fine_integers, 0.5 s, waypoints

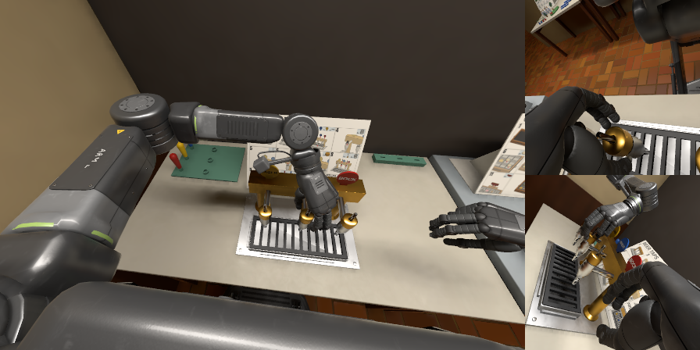R 252 -387 222, 14 38 -91, 31 86 40, 26, tips 15 26 124, 24 67 126, 7 68 126, -10 40 66, -21 39 60. L 279 -84 199, 0 0 -100, 79 62 0, 47, tips 15 -16 124, 24 -78 126, 6 -77 126, -10 -41 63, -21 -40 57. Base. Head 7 52. Camera 75 6 626, 60 8 -80, 12 -99 0
25184,-38708,22226,5246,29609,6266,2631,1510,2607,12422,2371,6704,12559,657,6773,12559,-1026,4016,6570,-2114,3896,5958,27884,-8412,19912,-13722,-28260,-25,4656,1528,-1597,12441,2374,-7785,12588,631,-7720,12588,-986,-4098,6301,-2136,-3950,5702,0,0,0,1188,9021

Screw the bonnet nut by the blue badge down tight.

25172,-38640,22177,5243,29609,6256,2637,1498,2534,12420,2367,6642,12558,655,6779,12556,-1030,4013,6559,-2092,3890,5962,27886,-8400,19910,-7394,-30512,-77,4674,1492,-1566,12442,2374,-7685,12488,627,-7703,12583,-986,-3989,6568,-2140,-3941,5939,-2,11,0,1164,9017
